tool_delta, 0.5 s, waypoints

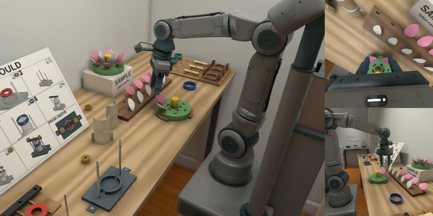R 8 541 1021, -13 99 -4, -23 1 97, 54. Camera 649, 3 52 85, 100 -6 0

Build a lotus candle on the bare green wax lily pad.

R541568506493497560500
